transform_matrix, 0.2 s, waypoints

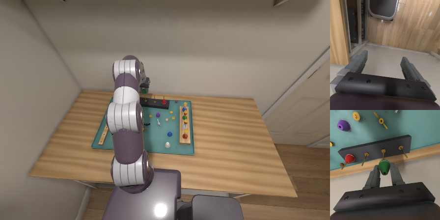R 136 -737 939, -1 -24 -97, 100 -8 0, 31. L 404 87 1075, 0 0 -100, 0 100 0, 94. Base. Head -86 52. Camera -54 -78 1588, 4 -61 -79, -100 -7 0
right matrix: 0.074 0.997 -0.014 0.136 0.969 -0.075 -0.236 -0.737 -0.236 0.004 -0.972 0.939; gripper: 0.031
left matrix: -1.000 0.000 -0.001 0.404 0.000 1.000 0.002 0.087 0.001 0.002 -1.000 1.075; gripper: 0.094
base: 0.000 0.000 0.000
head: -1.499 0.909

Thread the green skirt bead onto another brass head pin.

right matrix: 0.073 0.997 -0.013 0.136 0.969 -0.074 -0.237 -0.736 -0.238 0.005 -0.971 0.934; gripper: 0.028
left matrix: -1.000 0.000 -0.001 0.403 0.000 1.000 0.000 0.088 0.001 0.000 -1.000 1.075
head: -1.497 0.909
